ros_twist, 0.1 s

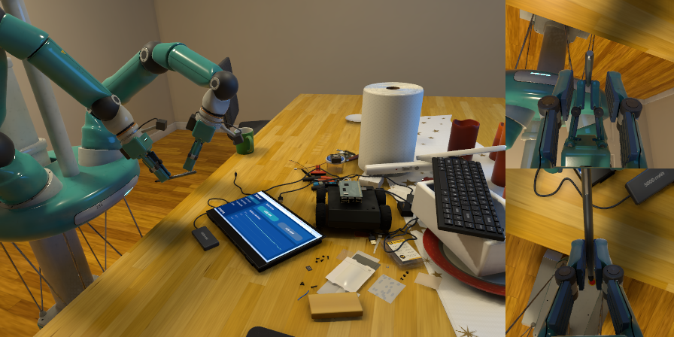R 432 6 148, 44 18 -88, 38 -93 0, 8. L 509 36 183, -46 -19 -87, 38 -93 0, 32. Camera 1025 -678 557, -38 82 -43, 92 38 -8

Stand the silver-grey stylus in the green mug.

right_twist: {linear: {x: 0.000, y: 0.000, z: 0.000}, angular: {x: 0.00, y: 0.00, z: 0.00}}
right_gripper: {position: 0.000}
left_twist: {linear: {x: 0.003, y: -0.005, z: -0.054}, angular: {x: 0.00, y: 0.00, z: 0.00}}
left_gripper: {position: 0.032}
